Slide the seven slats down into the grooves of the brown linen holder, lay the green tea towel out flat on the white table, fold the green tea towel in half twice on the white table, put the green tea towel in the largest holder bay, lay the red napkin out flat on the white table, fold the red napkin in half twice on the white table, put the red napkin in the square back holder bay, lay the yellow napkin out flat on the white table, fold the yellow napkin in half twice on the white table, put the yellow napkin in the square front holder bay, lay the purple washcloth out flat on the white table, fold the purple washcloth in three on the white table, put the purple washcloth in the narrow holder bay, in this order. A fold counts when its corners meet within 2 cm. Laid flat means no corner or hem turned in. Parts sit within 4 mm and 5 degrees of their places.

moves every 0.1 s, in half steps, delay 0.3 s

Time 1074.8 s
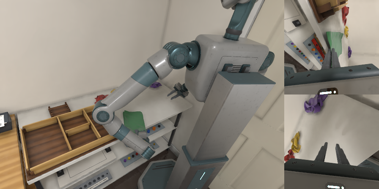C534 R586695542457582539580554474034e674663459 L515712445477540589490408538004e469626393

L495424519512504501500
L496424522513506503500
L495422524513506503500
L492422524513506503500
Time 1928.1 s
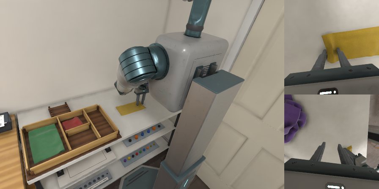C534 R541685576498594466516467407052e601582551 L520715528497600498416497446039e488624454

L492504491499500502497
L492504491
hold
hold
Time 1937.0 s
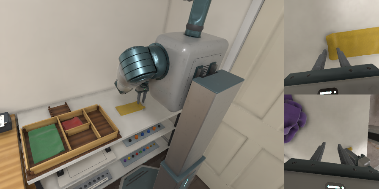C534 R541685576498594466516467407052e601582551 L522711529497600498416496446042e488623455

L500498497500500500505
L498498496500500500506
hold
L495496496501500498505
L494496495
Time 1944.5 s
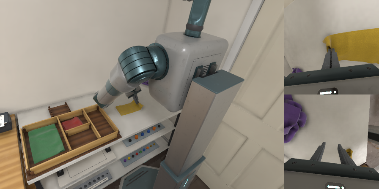C534 R541685576498594466516467407052e601582551 L515709524530594519422535449002e462635431

L492484494489500517500
L495490494494500511500
hold
hold
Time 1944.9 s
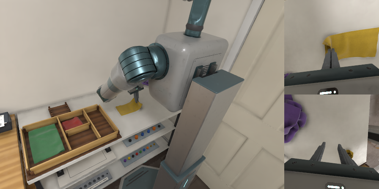C534 R541685576498594466516467407052e601582551 L513705523515598509418517446002e465630439

hold
hold
L503500500499500502500
L506504502498500503500
L509508504496500505500
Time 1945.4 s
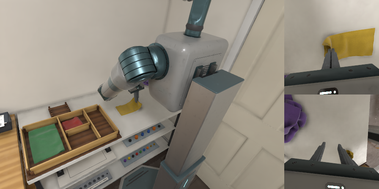C534 R541685576498594466516467407052e601582551 L512704523512599508417514446002e466629441

L511514506494500508500
L514518508494502508500
L512520507494502511500
L511522506494500511500
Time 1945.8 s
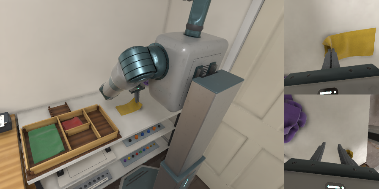C534 R541685576498594466516467407052e601582551 L513705524510599506417512445002e468628443

L506522502494500511500
L504522501496500509500
L502522497497500508500
L502520497498500506500
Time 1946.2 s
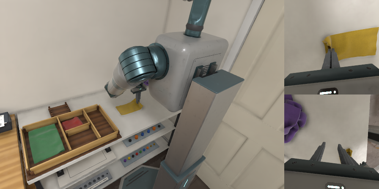C534 R541685576498594466516467407052e601582551 L516709526504600502416505446002e475627448

L501518496
L501514498
L500510500500500500514
L502504501501500498506
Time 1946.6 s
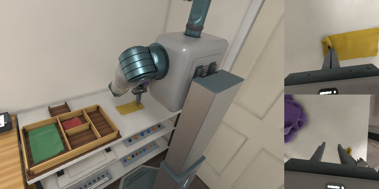C534 R541685576498594466516467407052e601582551 L516713526500600499416500446002e480626450

L503502500501500498507
L503500500
L504500501501500498505
L504500501
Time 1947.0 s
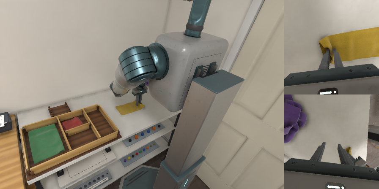C534 R541685576498594466516467407052e601582551 L516715526500600499416500446006e482626450

L504500501501500498504
L506500499
L506500499500500500503
L506500499
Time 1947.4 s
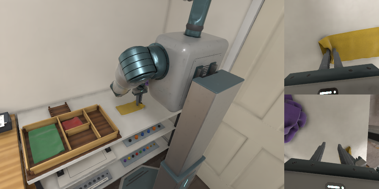C534 R541685576498594466516467407052e601582551 L517715527501600500416501446017e482626451

L506500499500500500504
L506500499
L506500499500500500504
L506500499
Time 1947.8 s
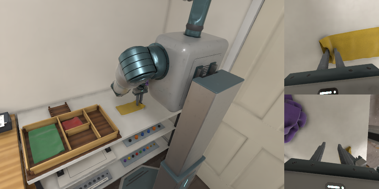C534 R541685576498594466516467407052e601582551 L518715527501600500416500446025e483626451

L506500499500500500503
L504500501
L504500501501500498504
L506500502
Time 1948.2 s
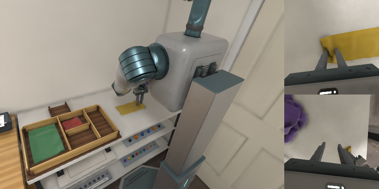C534 R541685576498594466516467407052e601582551 L519715527500600499416500446029e484626452

L507500500500500500505
L507500500
L507500500500500500505
L507500500
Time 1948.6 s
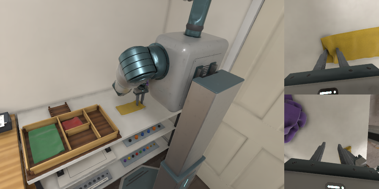C534 R541685576498594466516467407052e601582551 L519715528500600500416500446042e485625452

L507500500501498498504
L507500500
L507498500
L506492499
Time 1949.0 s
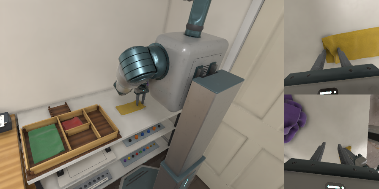C534 R541685576498594466516467407052e601582551 L520715529500600499416499446051e487625453

L503488500500500500500
L501482498
L500478497500500500505
L498476496
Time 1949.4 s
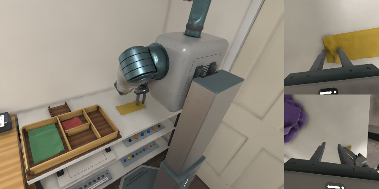C534 R541685576498594466516467407052e601582551 L521715529500600499416500445051e488625454

L493476492500500500506e484490505
L487476487
L476478482500500500507
L468478476
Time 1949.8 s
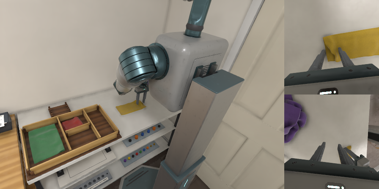C534 R541685576498594466516467407052e601582551 L521711529500600499416500445058e487624454

L459478471500500500507
L459476468
L455478466500500500506
L457480467
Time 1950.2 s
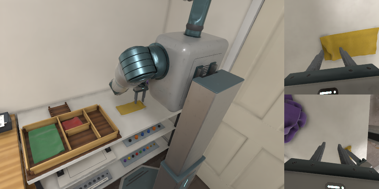C534 R541685576498594466516467407052e601582551 L518708527500600499416500445072e480624452

L460482470
L468484476
L476488482
L484492488
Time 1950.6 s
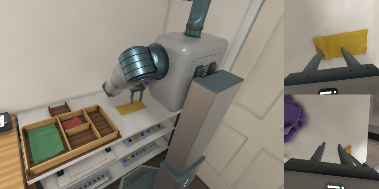C534 R541685576498594466516467407052e601582551 L510705522500600500416500445078e471626447

L494496495500500500505
hold
L500498497500500500497
hold
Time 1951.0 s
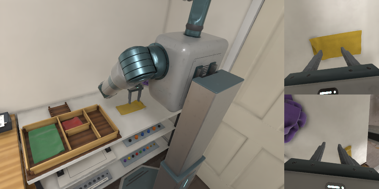C534 R541685576498594466516467407052e601582551 L507703519500600499416500445078e466626444

hold
hold
hold
R500496497500500500495 L500498497500500500492
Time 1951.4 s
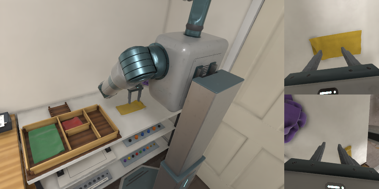C534 R541685576498594466516467407052e601582551 L506703519500600499416500445080e466626444

hold
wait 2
R500498497500500500488 L500498497500500500481
hold
hold
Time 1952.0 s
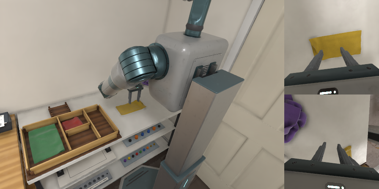C534 R541685576498594466516467407047e601582551 L506703519500600499416499445072e466626444

hold
R501496496500500500486 L500498497500500500478
hold
hold
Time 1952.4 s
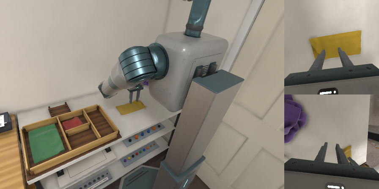C534 R541685577498594466516466407035e601582551 L506703519500600499416499445053e466626444

hold
R500498497502500501489 L500496497500500500481
hold
hold
hold
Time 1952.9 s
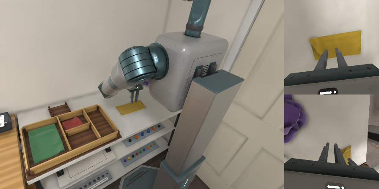C534 R541685576498594466516466407021e601582551 L506703519500600499416499445031e466626444

L500498497502500501495
hold
R500496497501500498503
R500496497501500498503
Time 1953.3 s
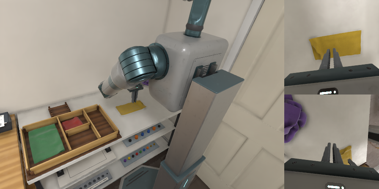C534 R541685576498594466516467407010e602582551 L506703519500600499416499445012e466626444

R498496496500500500494
hold
hold
hold
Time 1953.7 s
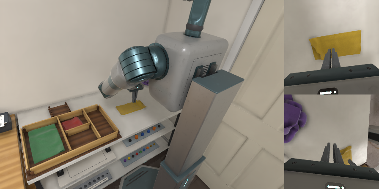C534 R541685577498594466516467407013e601582551 L506703519499600499416499445004e466626444

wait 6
R498498493501502498500 L493496490500502500500
R497500490502506497500 L483492482500504500500
R494504485504512495500e493496502 L469486469500506500500
R489506482506516495500 L456482456501508498500e445496470
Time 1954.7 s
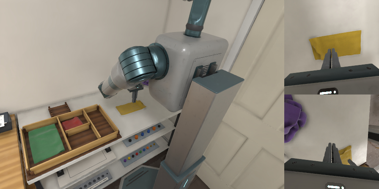C534 R541685576498594466516467407004e601582551 L506703519499600499416499445004e466626444

R487510480508520493500 L447478447501510498500e434494462
R487510477509522492500 L441476442498512499500
R487512477509524492500 L441476439498512499500
R485512476510524493505 L439474441498512499500
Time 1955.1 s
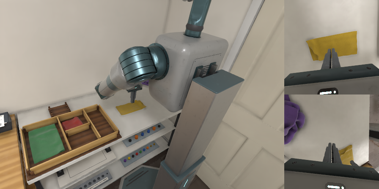C534 R540686575498595468510468406004e602581551 L502701515499600499415499448004e460627441

R485512473510526493500 L438476440500512500500
R480514467510528493511 L439476438500514500500
R475514461510530493500 L440476437500516500500
R470518454510532493509 L440476437498516499500
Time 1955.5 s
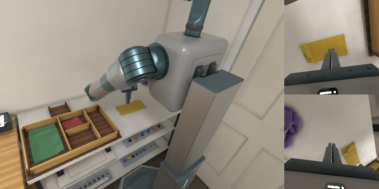C534 R538689572499596473496473404005e602580551 L492697506500600500411500454004e449626432

R466518449510536493500 L440476437498518499500
R464520448510536493509 L440478437498518499500
R464520448510538493500 L441476435500520500500e440474447
R464520448512536494505e466506499 L445476438500518500500e444470448
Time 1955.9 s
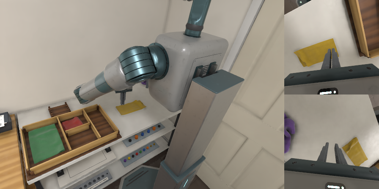C534 R534692566499598479479480404025e602579551 L482694495500600500408500462004e438624422

R464520448511536496500e463506499 L451478445500516500500
R465520450511536496500 L460482457500514500500
R466520452510534497500 L475488471
R468520453508532496500 L486494482497506500500
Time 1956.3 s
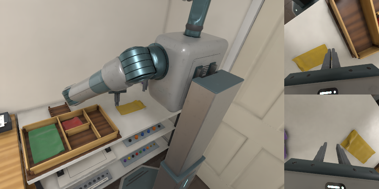C534 R529695559499599485460486409039e598580551 L474690486500600500404500471004e428620412

R470520454507532498500 L494496491
R470520454507532498504
R471520455508532499500 L500498497500500500500
R471520455508530499497
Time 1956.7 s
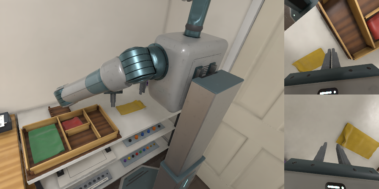C534 R523699549499600492440493420039e592582551 L467688479500600500402500478004e423618406

R473518457508530499500
R473518459507528498500e458520488
R478514466506522499500
R484510475503516500500
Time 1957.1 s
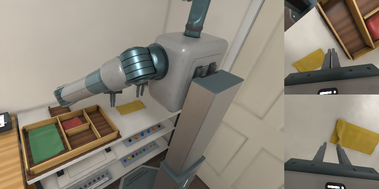C534 R518703542500600497427497432040e587585549 L467688479500600499402500479004e423617406

hold
hold
R500498497
R500498497
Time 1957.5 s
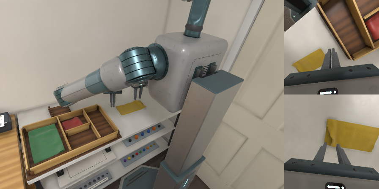C534 R514706536500600500418500443040e582588548 L467688479500600499402500479004e423617406

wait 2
R501500498503500500500
R501502498
R501508498502500497500
R500510497502500497500
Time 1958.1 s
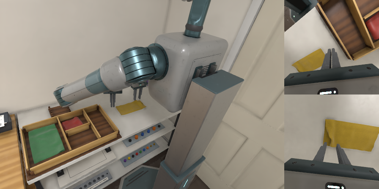C534 R513706536500600500417500444040e581589548 L467688479500600499402500479004e423617406

R498514499504500495500
R500514500504502495500
R501516498505502494500
R500516497
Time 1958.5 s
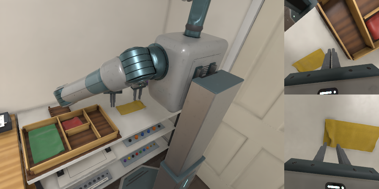C534 R513707536501600501417501444040e580590547 L467688479500600499402500479004e423617406

R500516497504500495500
R500514500505500496503
R498514499505500494500
R497512498505500494490
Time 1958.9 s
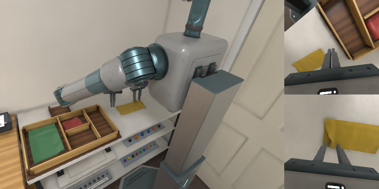C534 R513710536504600503417506445040e577592546 L467688479500600499402500479004e423617406

R497508498504500495500
R496504495504500495492
R496502495
R495500494504500495495
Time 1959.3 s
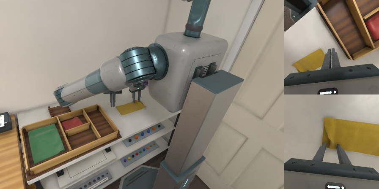C534 R513713536508600506417510445036e573594544 L467688479500600499402500479004e423617406

R495498496504500495500
R494498495504500495495
R494498495504500495500
R493498492504500495495
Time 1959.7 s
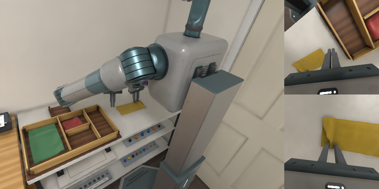C534 R512714535510599508417512445023e571594543 L467688479500600499402500479004e423617406

R496496492504500495500
R496496495502500497496
R496496495502500497500
R495498496501500498497
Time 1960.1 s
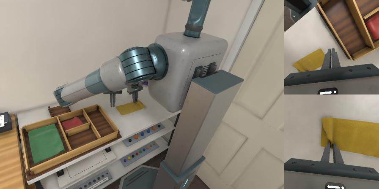C534 R511714535513599510417516446013e567595542 L467688479500600499402500479004e423617406

R498498496501500498500
R500498497
hold
R500496497499500502500
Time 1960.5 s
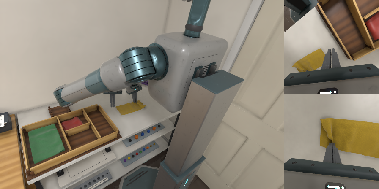C534 R510713534515598511418518446002e565595541 L467688479500600499402500479004e423617406

R501492496496498505500e508492506
R500488493494496511500e519488512
R500484493492494514500
R500480490491492516500
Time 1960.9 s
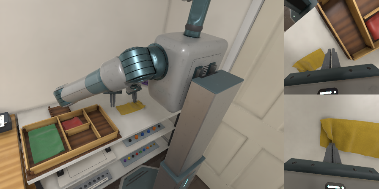C534 R509713534515598511418519446002e565595541 L467688479500600499402500479004e423617406

R500478490488492516500
R501478488489490514500
R503476487490486513500
R502474484494482508500
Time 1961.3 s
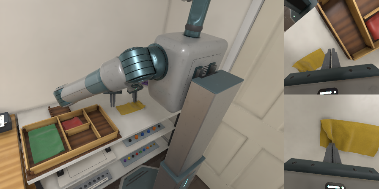C534 R509711533508599507419511443002e569593543 L467688479500600499402500479004e423617406

R502472481496478505500
R503474480499476502500
R503478482499480502500
R503482487500484500500
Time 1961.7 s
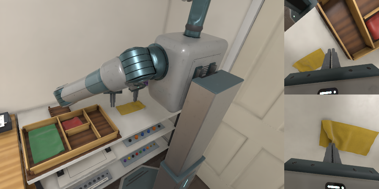C534 R509708531501600502423502437002e576590546 L467688479500600499402500479004e423617406

hold
hold
hold
hold
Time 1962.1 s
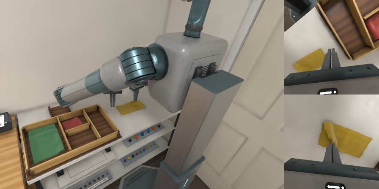C534 R510704528499600501431500428002e577588547 L467688479500600499402500479004e423617406

hold
hold
R503498500
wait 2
R502498494500494500500
R503496490500488500500
R504492485500478500500
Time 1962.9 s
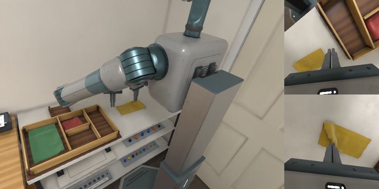C534 R510704528500600501432501427002e577587547 L467688479500600499402500479004e423617406

R505488481500470500500e489486502
R505486476498464499500
R506484472498460499500
R507486470498458499500
